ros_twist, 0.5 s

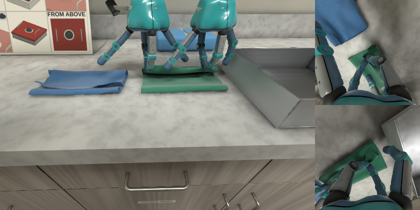R 473 -114 40, 0 -7 -100, -97 -26 1, 0, tips 0 -5 122, 53 0 123, 0 7 122, -96 0 108. L 468 22 40, 0 3 -100, 96 27 0, 0, tips 0 6 123, 101 0 104, 0 -8 123, -93 0 111. Base. Head 0 39. Camera 162 0 167, 78 0 -63, 0 -100 0

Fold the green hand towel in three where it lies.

right_twist: {linear: {x: -0.029, y: -0.002, z: -0.026}, angular: {x: 0.00, y: 0.00, z: 0.00}}
right_gripper: {position: 0.000}
right_thumb: {thumb_x: 0.000, thumb_y: 0.000, thumb_z: 0.000}
right_index: {index_x: 0.000, index_y: 0.000, index_z: 0.000}
right_middle: {middle_x: 0.000, middle_y: 0.000, middle_z: 0.000}
right_ring: {ring_x: 0.000, ring_y: 0.000, ring_z: 0.000}
left_twist: {linear: {x: -0.029, y: 0.000, z: -0.027}, angular: {x: 0.00, y: 0.00, z: 0.00}}
left_gripper: {position: 0.000}
left_thumb: {thumb_x: 0.000, thumb_y: 0.000, thumb_z: 0.000}
left_index: {index_x: 0.000, index_y: 0.000, index_z: 0.000}
left_middle: {middle_x: 0.000, middle_y: 0.000, middle_z: 0.000}
left_ring: {ring_x: 0.000, ring_y: 0.000, ring_z: 0.000}
cmd_vel: {linear: {x: 0.000, y: 0.000}, angular: {z: 0.000}}
head: {pan: 0.00, tilt: 0.00}
